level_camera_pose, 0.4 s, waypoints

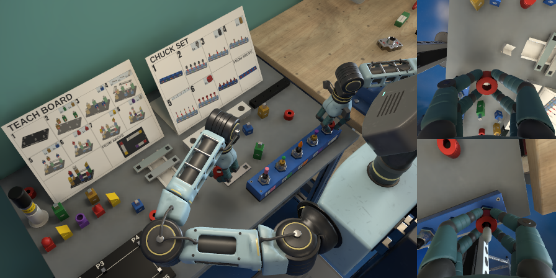R 412 1030 786, 0 100 0, 94 0 34, 11, tips 19 -13 130, 19 14 130, -19 15 130, -19 -14 130. L 34 962 560, -1 100 0, -81 -1 59, 13, tips 19 15 130, 19 -14 130, -19 -13 130, -19 14 131. Base. Camera 1119, 0 82 57, 100 0 0
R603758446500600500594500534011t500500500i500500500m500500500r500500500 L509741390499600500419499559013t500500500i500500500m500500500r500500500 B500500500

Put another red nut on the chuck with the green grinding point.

R603758447500600500594500534000t499506498i500490496m500490496r500510496 L546741405501600500401501517000t500494498i500511495m500511496r500488495
